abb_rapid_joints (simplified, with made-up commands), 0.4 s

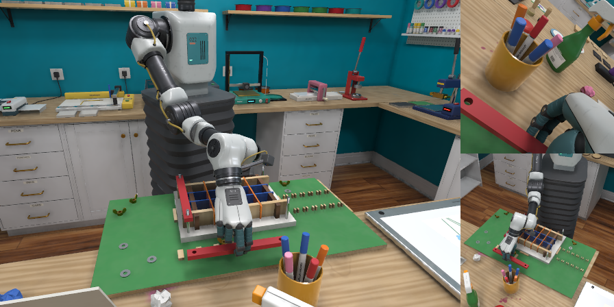R joints 39 -5 54 -22 -60 29, 650 -222 65, 0 -1 -100, 93 -38 0, 17, tips 15 30 124, 24 62 125, 7 62 125, -10 40 60, -21 40 54. Torso joints 462. Base. Camera 1084 -550 522, -76 52 -39, 56 83 2
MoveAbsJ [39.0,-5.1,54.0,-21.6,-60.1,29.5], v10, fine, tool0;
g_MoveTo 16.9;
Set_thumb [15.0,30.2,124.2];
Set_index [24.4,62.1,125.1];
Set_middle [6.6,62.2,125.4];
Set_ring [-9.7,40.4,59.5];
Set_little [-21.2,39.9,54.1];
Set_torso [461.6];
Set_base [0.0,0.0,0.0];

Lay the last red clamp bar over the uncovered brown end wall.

MoveAbsJ [40.1,-4.8,68.9,-16.0,-74.4,19.2], v300, fine, tool0;
g_MoveTo 2.4;
Set_thumb [17.0,47.5,119.1];
Set_index [22.9,53.5,122.4];
Set_middle [5.6,53.6,121.2];
Set_ring [-9.7,41.5,57.4];
Set_little [-21.3,41.1,51.4];
Set_base [-0.1,-0.2,0.0];
